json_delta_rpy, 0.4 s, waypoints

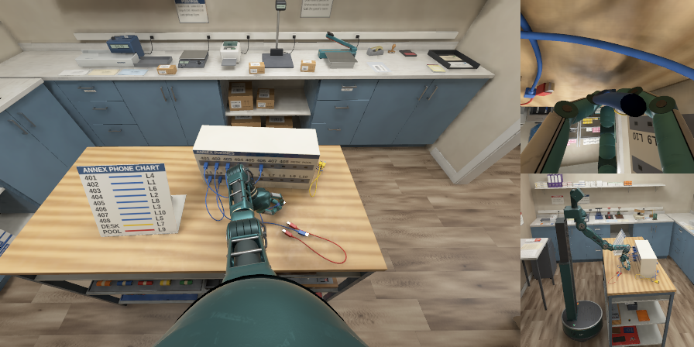R 559 -77 38, 23 -70 -67, 92 -7 39, 12, tips 0 -11 156, 18 10 153, -11 6 152. Base. Head 0 50. Camera 107 0 780, 64 0 -77, 0 -100 0

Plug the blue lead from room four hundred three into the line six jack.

{"arm": {"position": {"x": -0.7, "y": -0.5, "z": 24.2}, "grip": 0.00, "thumb": {"thumb_x": 0.0, "thumb_y": 3.5, "thumb_z": -1.4}, "index": {"index_x": -6.2, "index_y": -3.5, "index_z": -2.6}, "middle": {"middle_x": 0.0, "middle_y": -0.3, "middle_z": 0.0}}}
